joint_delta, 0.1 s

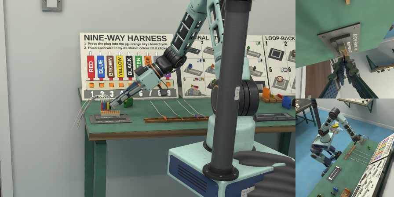R joints 23 30 11 115 65 52 -134, 528 95 59, 27 73 -63, -94 35 0, 5. Torso joints 229. Base. Camera -752 818 520, 79 -54 -28, -55 -83 5

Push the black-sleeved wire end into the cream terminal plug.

R500500500500500500500514 B500500500
